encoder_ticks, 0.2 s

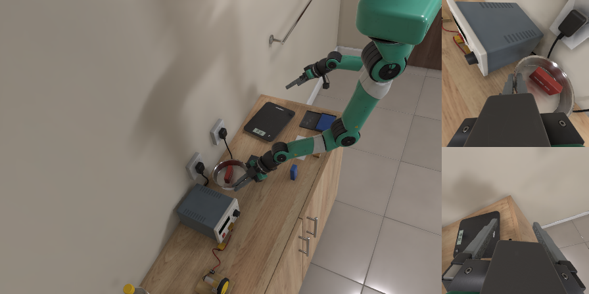R joints -13 2 92 0 -47 35, 444 -94 893, 71 17 -69, -19 -89 -42, 80. L joints 38 9 74 -11 -32 40, 381 526 875, 55 56 -62, 83 -45 34, 6. Torso joints 383. Base. Camera -195 1094 2075, 47 -45 -76, -81 -56 -17
1896,2068,3095,2048,1512,2445,80,2477,2153,2891,1919,1682,2498,6,383,0,0,2048

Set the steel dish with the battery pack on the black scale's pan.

1896,2069,3094,2049,1513,2445,80,2415,2052,3063,1974,1622,2431,0,384,0,0,2048
